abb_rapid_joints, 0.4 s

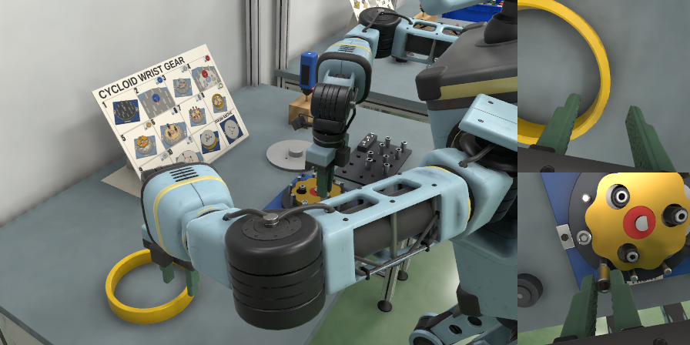R joints 116 1 -100 103 -87 79 -79, 350 73 101, 0 -1 -100, 0 -100 1, 15. L joints 120 70 -113 101 -90 75 -60, 458 431 66, 0 0 -100, -100 0 0, 47. Torso joints 454. Base. Camera 12 855 688, 46 -70 -54, -84 -54 0
T_ROB_R: MoveAbsJ [115.9,1.1,-100.1,103.2,-87.1,79.4,-78.6], vmax, fine, tool0;
T_ROB_R: g_MoveTo 14.9;
T_ROB_L: MoveAbsJ [120.0,70.3,-112.9,101.4,-89.8,75.2,-59.6], vmax, fine, tool0;
T_ROB_L: g_MoveTo 47.1;
Set_torso [453.9];
Set_base [0.0,0.0,0.0];

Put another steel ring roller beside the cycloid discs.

T_ROB_R: MoveAbsJ [115.3,1.1,-100.7,103.1,-88.0,78.7,-78.6], vmax, fine, tool0;
T_ROB_R: g_MoveTo 0.0;
Set_base [-0.1,-0.1,0.0];
